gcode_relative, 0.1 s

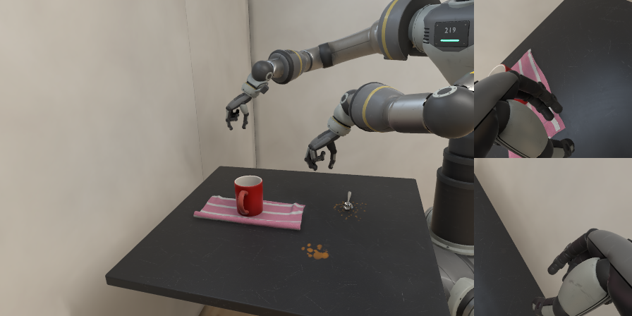R 544 -490 186, 0 0 -100, 94 -34 0, 19, tips 13 18 105, 13 61 105, 5 36 62, -8 34 55, -18 33 51. L 427 -175 114, -7 6 -100, -74 67 9, 30, tips 13 -18 104, 20 -61 105, 6 -60 105, -8 -33 55, -18 -33 50. Camera 1057 622 505, -39 -86 -33, -90 43 -6

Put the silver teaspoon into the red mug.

T1 G91 G1 X0.0 Y0.0 Z0.0 A0.0 B0.0 C0.0 S19.1
T2 G91 G1 X-16.7 Y4.0 Z-2.0 A0.4 B0.4 C0.1 S7.7
T2 M100 (thumb) -0.1 2.6 0.6
